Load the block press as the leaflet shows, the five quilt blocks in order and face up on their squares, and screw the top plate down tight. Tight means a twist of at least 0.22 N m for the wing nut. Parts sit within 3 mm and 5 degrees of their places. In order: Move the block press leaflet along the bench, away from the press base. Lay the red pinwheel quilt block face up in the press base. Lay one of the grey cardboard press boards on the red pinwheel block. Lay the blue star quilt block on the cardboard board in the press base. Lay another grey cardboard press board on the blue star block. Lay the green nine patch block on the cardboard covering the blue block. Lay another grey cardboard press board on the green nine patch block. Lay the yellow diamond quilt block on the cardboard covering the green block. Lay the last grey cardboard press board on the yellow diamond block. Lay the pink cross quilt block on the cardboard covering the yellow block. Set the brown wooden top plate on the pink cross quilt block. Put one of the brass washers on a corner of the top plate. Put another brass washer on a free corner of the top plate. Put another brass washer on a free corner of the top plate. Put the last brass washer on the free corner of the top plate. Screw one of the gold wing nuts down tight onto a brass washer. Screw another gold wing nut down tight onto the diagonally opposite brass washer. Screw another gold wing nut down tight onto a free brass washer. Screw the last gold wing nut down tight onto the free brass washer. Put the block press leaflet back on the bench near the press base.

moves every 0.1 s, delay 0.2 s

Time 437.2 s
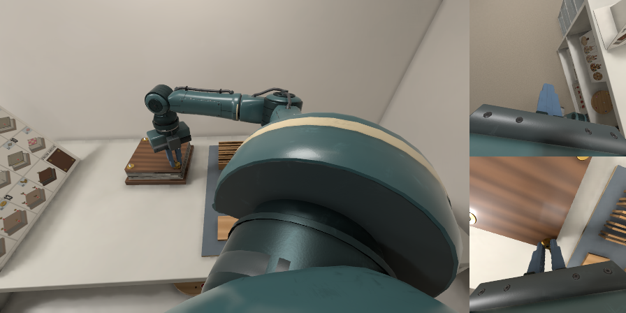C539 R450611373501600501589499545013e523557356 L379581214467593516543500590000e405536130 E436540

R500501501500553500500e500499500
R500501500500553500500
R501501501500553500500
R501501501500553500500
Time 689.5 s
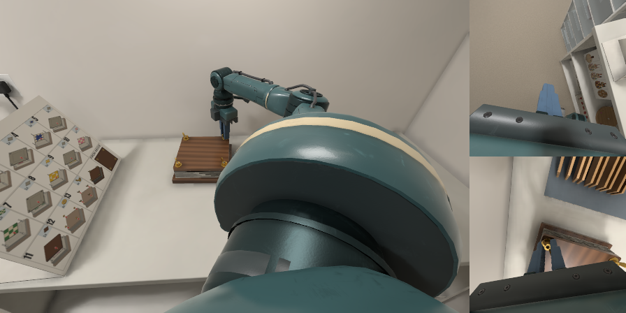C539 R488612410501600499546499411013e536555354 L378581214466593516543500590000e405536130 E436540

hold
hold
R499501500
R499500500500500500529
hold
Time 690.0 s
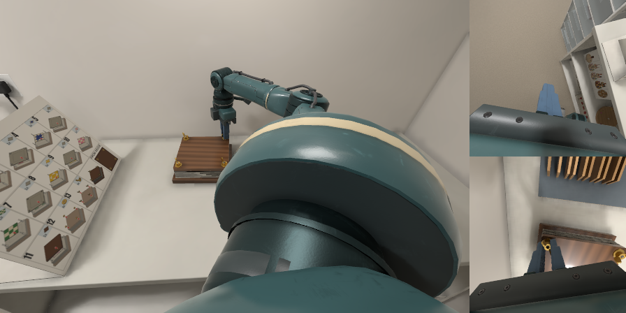C539 R488612410501600500539499408012e536555354 L378581214466593516543500590000e405536130 E436540

hold
R500499500
hold
hold
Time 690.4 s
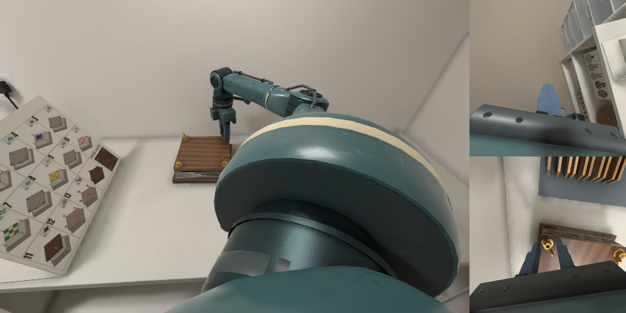C539 R488612410501600500539499408036e536555354 L379581214467593516543500590000e405536130 E436540

R500500500500496500500
R500500501500478500500
R500500501500459500500
R500499500499449500500
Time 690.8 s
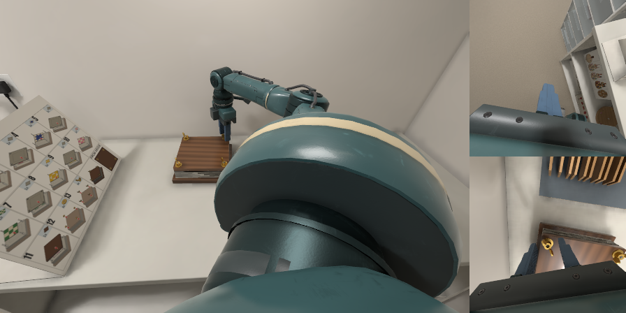C539 R488611410501600500544499410041e536555354 L379581214467593516543500590000e405536130 E436540

R501499499499448500500
R501500500500447500500
R501500500500447500500
R500500500500447500500
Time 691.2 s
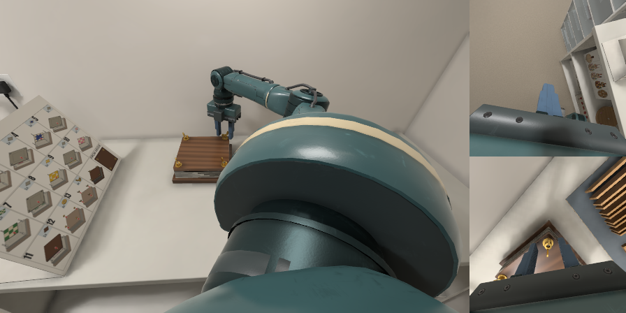C539 R489611411501600499593499464041e536555354 L379581214467593516543500590000e405536130 E436540

R500500500500447500500
R501500500500448500500
R500500500500447500500
R500500500500447500500
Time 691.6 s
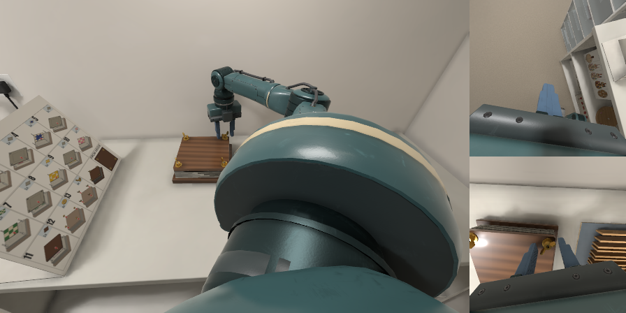C539 R488611412501600500591499541041e537554354 L379581214467593516543500590000e405536130 E436540

R500500500500448500500
R500500500500448500500
R500500500500447500500
R500501500500447500500
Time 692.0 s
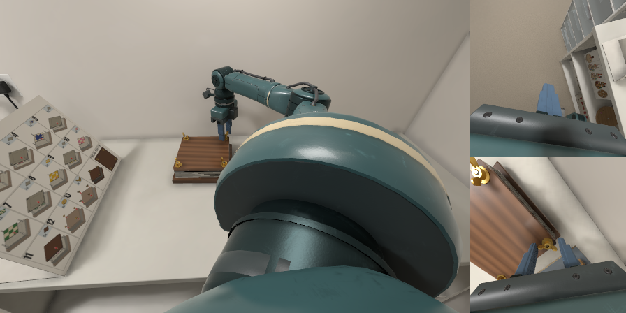C539 R487611412500600501536499593041e537554354 L379581214467593516543500590000e405536130 E436540

R501500500500451500500
R500500500500469500500
hold
R500500500500498500500
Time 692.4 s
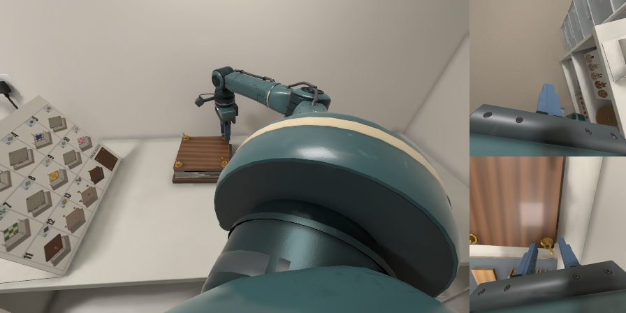C539 R487611412500600501465499594041e537553354 L379581214467593516543500590000e405536130 E436540

R500500500
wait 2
R499500500
R498501500500500500493
hold
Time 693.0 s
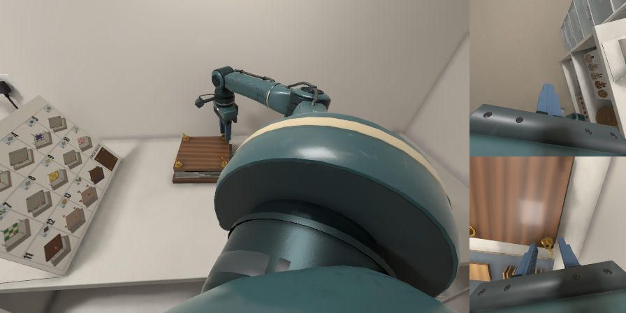C539 R487611412500600501461499592041e537553354 L379581214467593516543500590000e405536130 E436540

hold
R500500500500500500493
hold
R500500500500500500493
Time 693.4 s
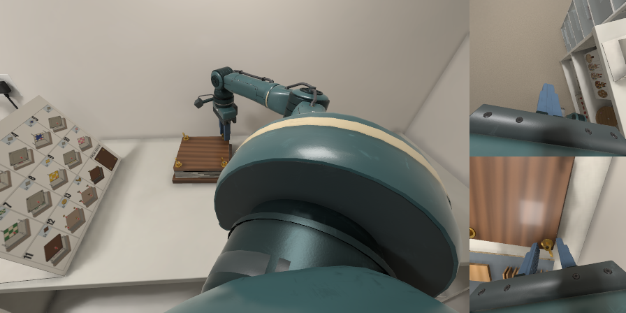C539 R486611412500600501461499592034e536554354 L379581214467593516543500590000e405536130 E436540

hold
R500500500500500500493
hold
R500500500501500500496
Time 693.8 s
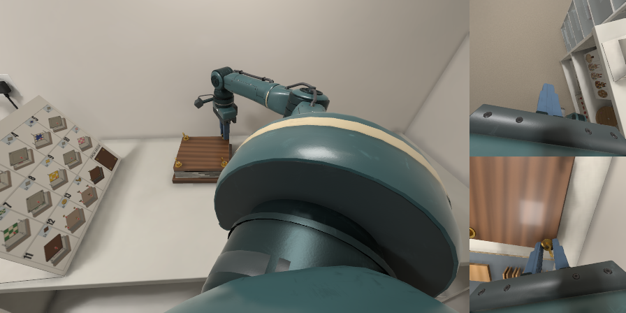C539 R486611412500600501461499592020e536554354 L379581214467593516543500590000e405536130 E436540

hold
hold
R500500501500504500500e499497501
R500500501500522500500
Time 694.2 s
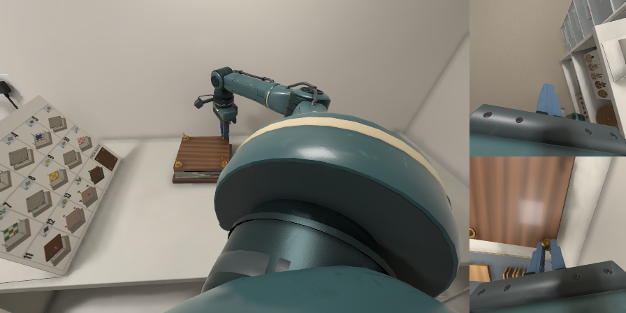C539 R486611412500600501461499592013e537554354 L379581214467593516543500590000e405536130 E436540

R500500501500542500500
R500500501500551500500
R500500500500553500500
R500500500500553500500
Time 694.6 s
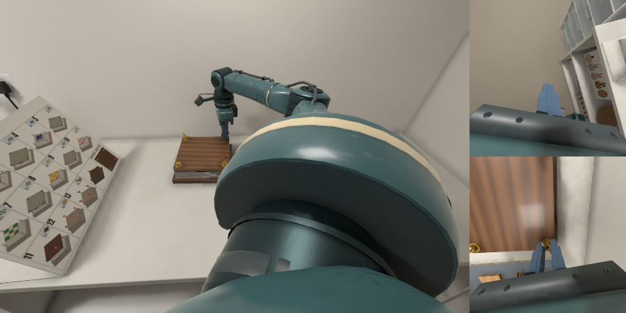C539 R486611412500600501491499600013e536553354 L378582214466593516543500590000e405536130 E436540

R500500500500553500500
R500499500500553500500
R500499500500553500500
R500499500500553500500
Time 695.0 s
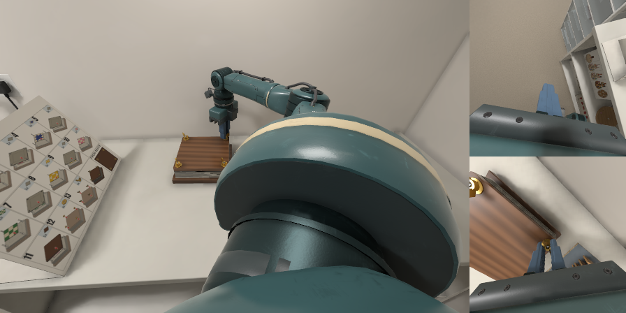C539 R487612412501600501564499577013e536554354 L379582214467593516543500590000e405536130 E436540

R500499500500553500500
R500499499500553500500
R500499499500552500500e501497500
R499499499500552500500
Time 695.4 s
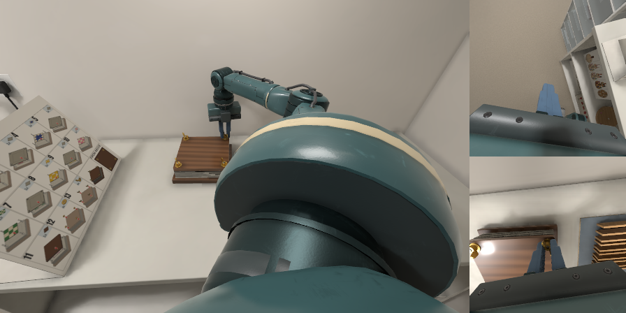C539 R488612412501600500600499508013e536555354 L378582214467593516543500590000e405536130 E436540

R499499499500553500500
R499499499500554500500
R499499500500550501500
R498499500501531501500
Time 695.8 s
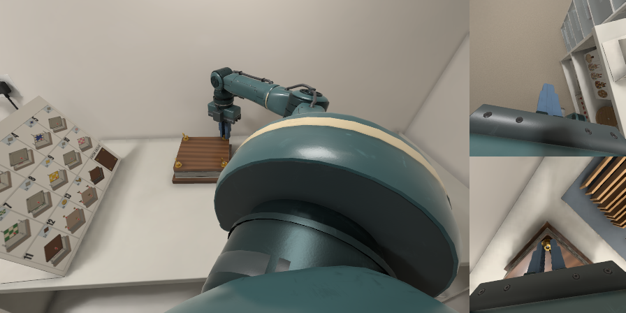C539 R489612411501600499577499436013e536555354 L378582214466593516543500590000e405536130 E436540

R498499500501511500528
hold
hold
hold
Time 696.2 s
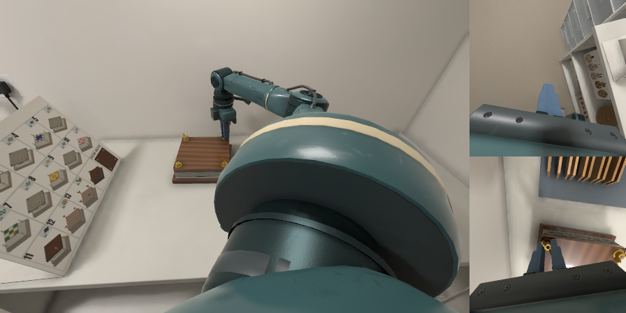C539 R488612410501600499539499408018e536555354 L378582214466593516543500590000e405536130 E436540

hold
hold
R500500500500496500500
R500500500500478500500
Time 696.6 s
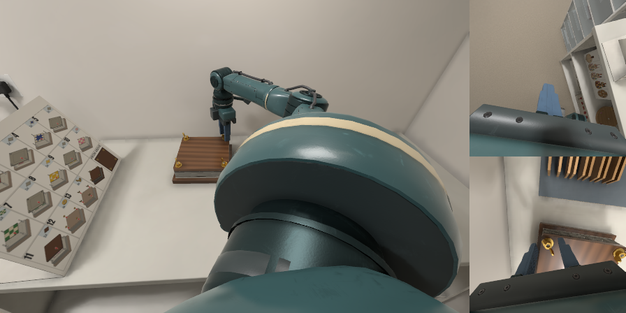C539 R488612410501600500539499408041e536555354 L379582214467593516543500590000e405536130 E436540

R500500500500459500500
R500500500500450500500
R500501500499448500500
R500501500499447500500
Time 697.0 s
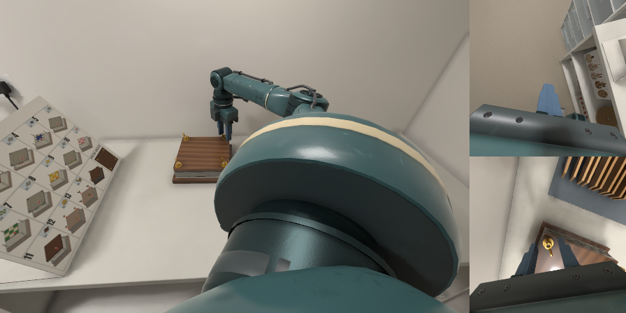C539 R488612411501600500566499424041e536555354 L379582214467593516543500590000e405536130 E436540

R500500500500447500500
R500500500501447500500
R500500500500447500500
R500500500500448500500
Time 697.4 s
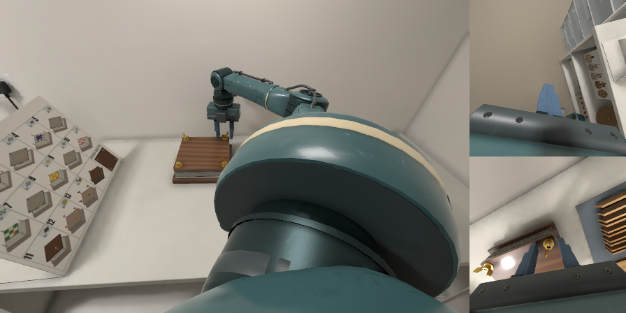C539 R488612412501600500600499492041e536555354 L379582214467593516543500590000e405536130 E436540

R500500500500448500500
R501500500500447500500
R500499500500447500500
R500499500500447500500
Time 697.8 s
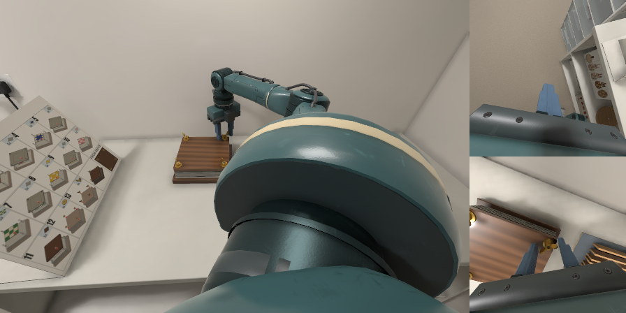C539 R487612412501600501576499565041e536554354 L379582214467593516543500590000e405536130 E436540

R500500500500447500500
R501501500500447500500
R500501499500451500500
R500500500501469500500
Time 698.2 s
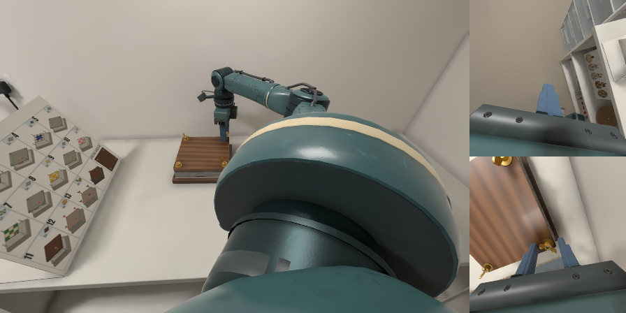C539 R486612412500600501508499600041e536554354 L379582214467593516543500590000e405536130 E436540

hold
hold
hold
R500500500500500500493
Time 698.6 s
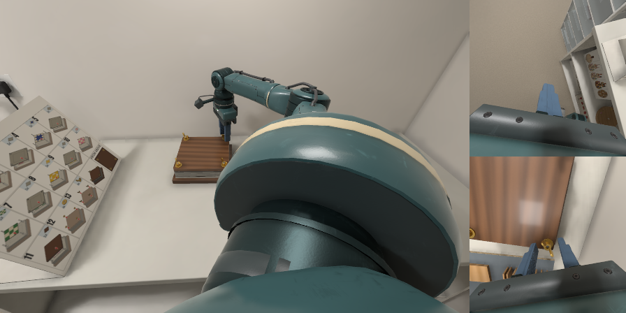C539 R486612412499600501461499592041e537554354 L379582214467593516543500590000e405536130 E436540

hold
R500500500500500500493
R500500500500500500493
R500500500500500500493
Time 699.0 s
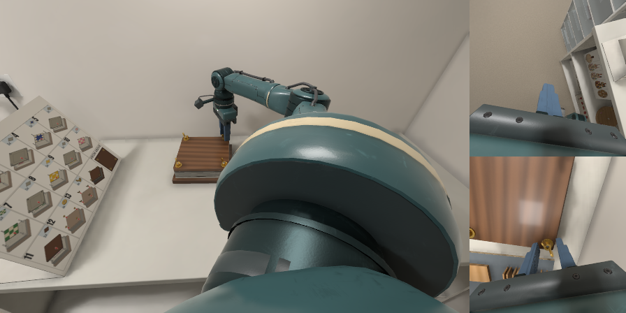C539 R486612412499600501461499592030e537554354 L379582214467593516543500590000e405536130 E436540

R500500500500500500493
R500500500500500500493
R500500500500500500493
R500500500500500500494
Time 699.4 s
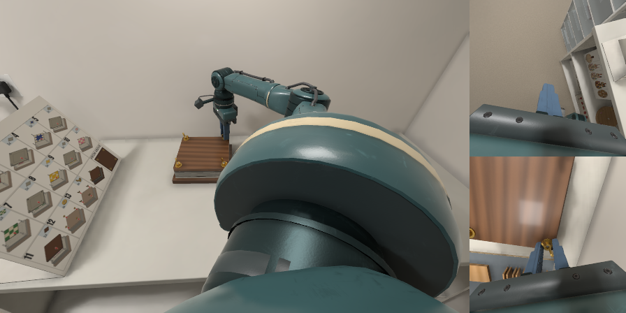C539 R486612412499600501461499592016e537554354 L379582214467593516543500590000e405536130 E436540

R500500500
hold
R500500500500500500497
R500500500500512500497
R500500500500533500500e500498501
R500500500500548500500
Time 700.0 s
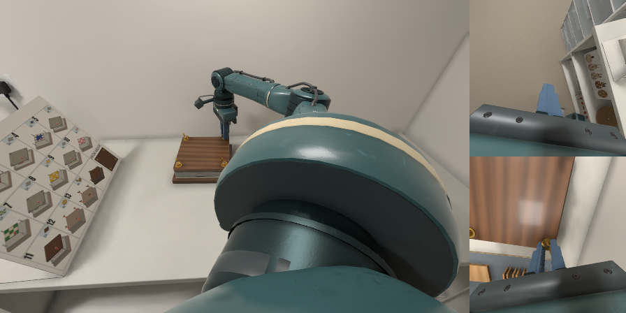C539 R486612412500600501463499593013e537554354 L379582214467593516543500590000e405536130 E436540

R500500500500552500500
R500500500499552500500
R500500500499553500500
R500500499500553500500
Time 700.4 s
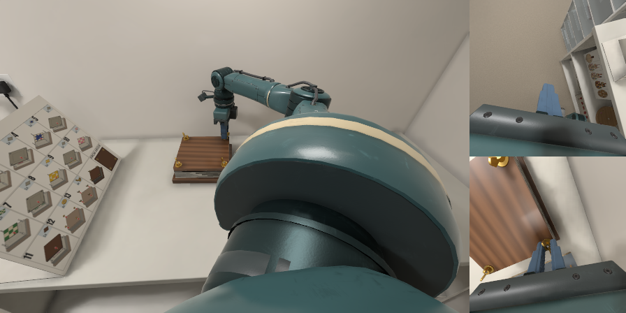C539 R487611412500600501530499595013e537553354 L379581214467593516543500590000e405536130 E436540

R500500500500553500500
R500500499500553500500
R500500499500553500500
R500500499500553500500
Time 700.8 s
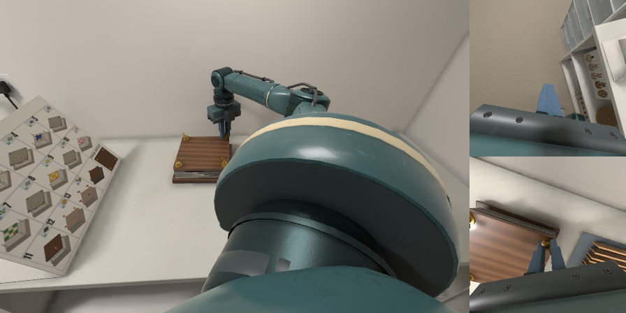C539 R488611412501600500589499546013e536554354 L378581214466593516543500590000e405536130 E436540

R499500499500553500500e500498500
R499500499500553500500
R499500499500553501500
R499500499500552501500
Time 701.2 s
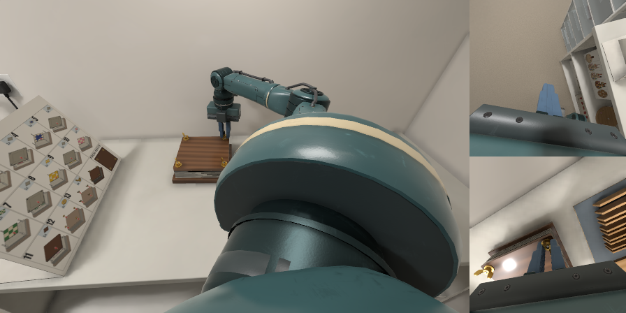C539 R489612411501600500595499470013e536554354 L378581214466593516543500590000e405536130 E436540

R499500499500552501500
R499500499499541501500
R499500499499521500500
R499500499500506500528
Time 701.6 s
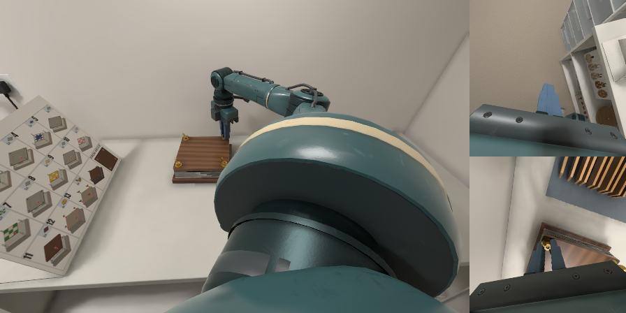C539 R489612410501600500548499412013e536554354 L378581214467593516543500590000e405536130 E436540

hold
hold
hold
hold
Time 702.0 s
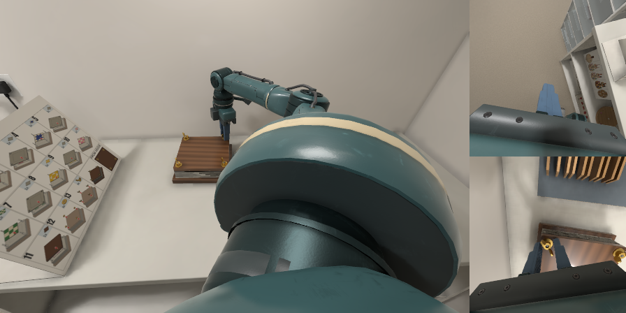C539 R488612410500600499538499408029e536555354 L379582214467593516543500590000e405536130 E436540

hold
R500500500500488500500
R500500500500467500500
R500500500500452500500
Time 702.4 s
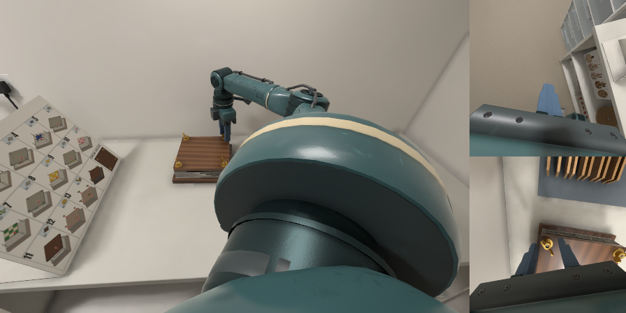C539 R488612410500600499540499408041e536555354 L379582214467593516543500590000e405536130 E436540

R500500500500448500500
R500500500500447500500
R500500500500447500500
R500500500500447500500
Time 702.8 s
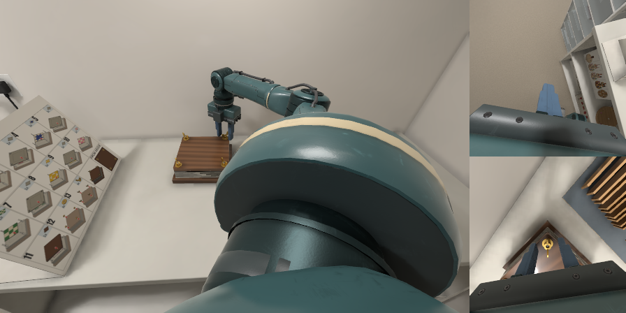C539 R489612411501600500589499455041e537554354 L379582214467593516543500590000e405536130 E436540

R499500501500447500500
R499500501500447500500
R499500500500448500500
R500500500500448500500
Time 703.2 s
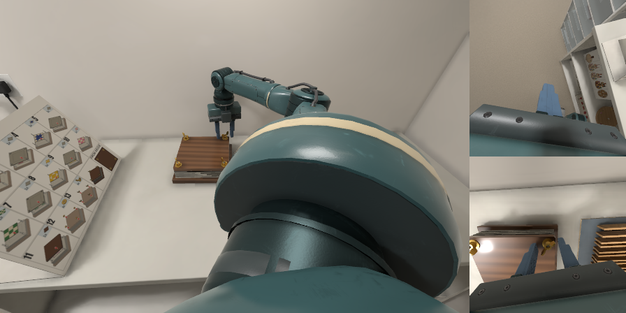C539 R488612412501600500595499532041e537554354 L379581214467593516543500590000e405536130 E436540

R500500500500447500500
R500500500500447500500
R500500500500447500500
R501500500500447500500
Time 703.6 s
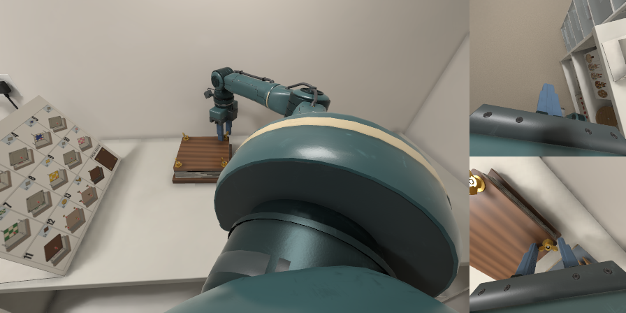C539 R487612412500600501545499589041e537554354 L379582214467593516543500590000e405536130 E436540

R500500500500447500500
R500500500501459500500
R500500500501480500500
R500500500
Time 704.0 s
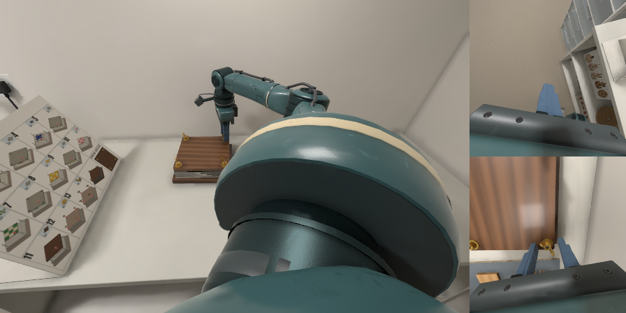C539 R486612412499600500470499596041e536554354 L379581214467593516543500590000e405536130 E436540

hold
hold
R500500500500500500493
hold
hold
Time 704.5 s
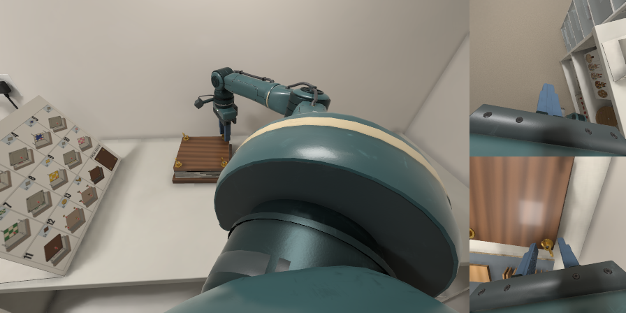C539 R486612412499600501461499592041e537554354 L379582214467593516543500590000e405536130 E436540

R500500500500500500493
hold
R500500500500500500493
hold
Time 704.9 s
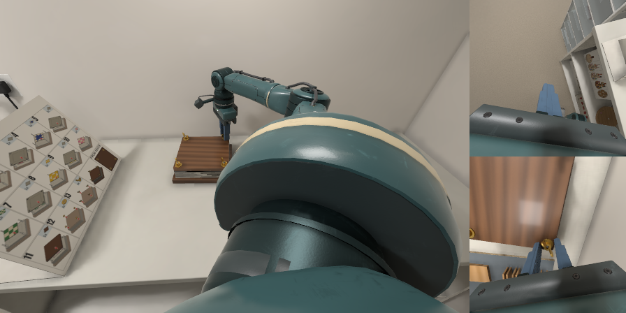C539 R486612412499600501461499592027e537554354 L379582214467593516543500590000e405536130 E436540

R500500500500500500493
hold
R500500500500500500497
R500500500500512500500e499497501
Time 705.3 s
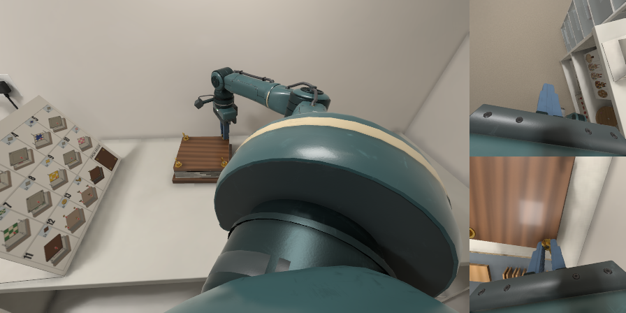C539 R486612412499600501461499592013e537554354 L378582214467593516543500590000e405536130 E436540

R500500500500533500497
R500500500500548500497
R500500500500552500497
R500500500500553500500
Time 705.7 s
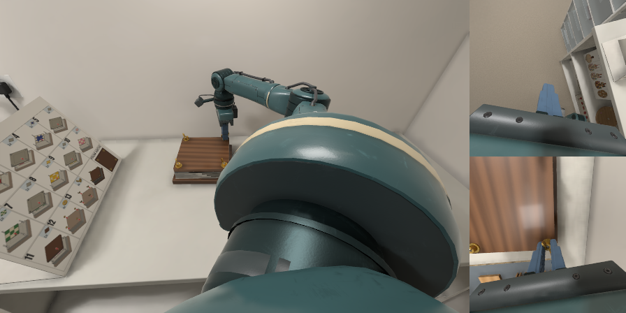C539 R486612412500600501491499600013e537554354 L378582214466593516543500590000e405536130 E436540

R500500500500553500500
R500500499499553500500
R500499499500553500500
R499499499500553500500
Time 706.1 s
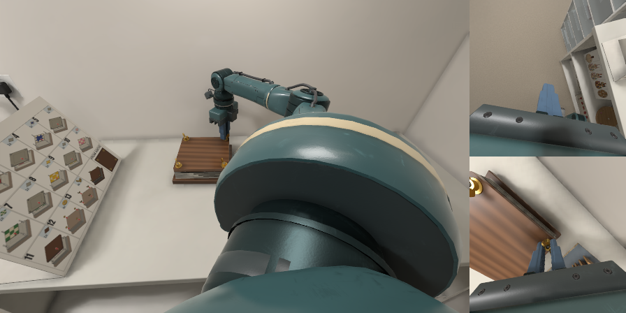C539 R487612412501600501564499577013e537554354 L379582214467593516543500590000e405536130 E436540

R499500499500553501500e500499501
R499500499500553501500
R499500499500553500500
R499500499499552500500
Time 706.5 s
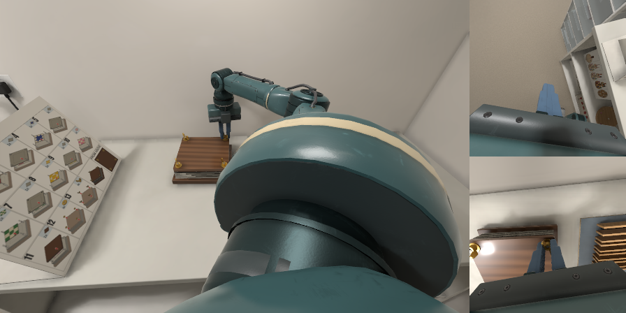C539 R488612412501600501600499509013e536555354 L379582214467593516543500590000e405536130 E436540

R499500499500552501500
R498500499500553501500
R498500499500553501500
R498500499500541501500
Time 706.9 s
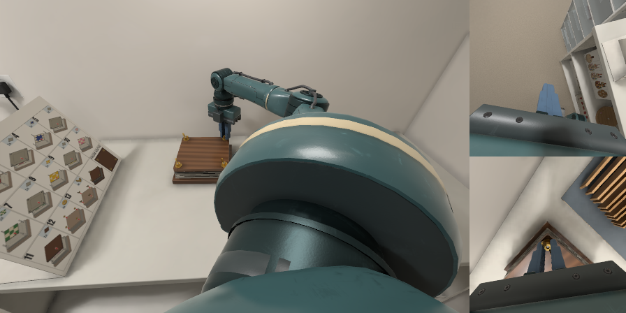C539 R489612411501600500577499436013e536555354 L378582214466593516543500590000e405536130 E436540

R498499499500520501500
R498499499500505501528
hold
hold
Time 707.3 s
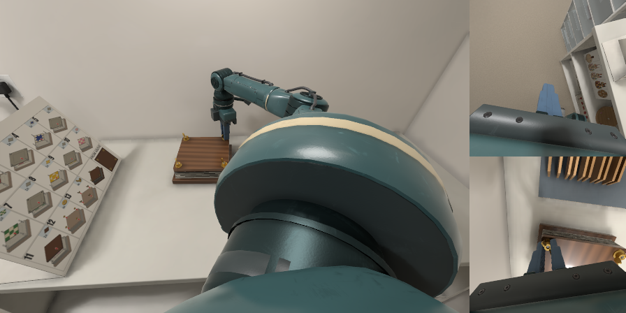C539 R489612410501600499539499408013e536556354 L378582214466593516543500590000e405536130 E436540

hold
hold
hold
R500501500500488500500
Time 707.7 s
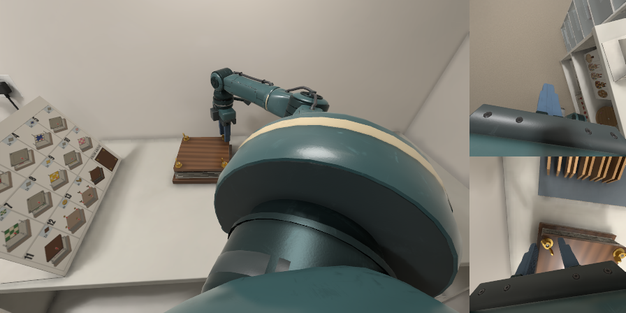C539 R488612410500600500539500408041e536556354 L379582214467593516543500590000e405536130 E436540

R500501500500467499500
R500500500500453499500e500496501
R500500500500448500500
R501500500500447500500
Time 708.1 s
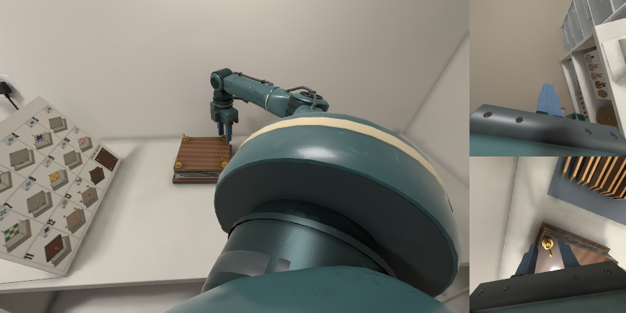C539 R488612410501600500566499424041e536556354 L379582214467593516543500590000e405536130 E436540

R501500500500447500500
R500500500499447500500
R500500500499447500500
R499500500500447500500
